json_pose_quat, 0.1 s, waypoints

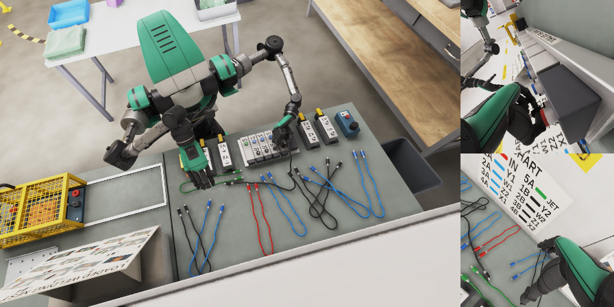R 548 -59 290, 0 0 -100, 100 0 0, 96, tips 15 -12 123, 21 106 124, 4 106 125, -13 107 122, -28 104 102. L 502 314 81, 93 -21 -29, 22 98 0, 2, tips 20 -34 106, 18 -58 107, 7 -45 63, -10 -43 56, -22 -42 51. Base. Camera 883 -40 992, -45 11 -89, 41 91 -9
{"right": {"position": [0.548, -0.059, 0.290], "rotation": [0.000, -0.707, -0.707, 0.000], "gripper": 0.096, "thumb": [0.015, -0.012, 0.123], "index": [0.021, 0.106, 0.124], "middle": [0.004, 0.106, 0.125], "ring": [-0.013, 0.107, 0.122], "little": [-0.028, 0.104, 0.102]}, "left": {"position": [0.502, 0.314, 0.081], "rotation": [0.592, 0.087, 0.798, -0.066], "gripper": 0.002, "thumb": [0.020, -0.034, 0.106], "index": [0.018, -0.058, 0.107], "middle": [0.007, -0.045, 0.063], "ring": [-0.010, -0.043, 0.056], "little": [-0.022, -0.042, 0.051]}, "base": [0.000, 0.000, 0.000]}

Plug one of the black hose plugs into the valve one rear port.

{"right": {"position": [0.549, -0.058, 0.290]}, "left": {"position": [0.502, 0.313, 0.079], "rotation": [0.592, 0.086, 0.798, -0.066], "gripper": 0.000, "thumb": [0.022, -0.049, 0.097], "index": [0.021, -0.044, 0.098], "middle": [0.007, -0.044, 0.063], "ring": [-0.011, -0.042, 0.056], "little": [-0.021, -0.041, 0.052]}}
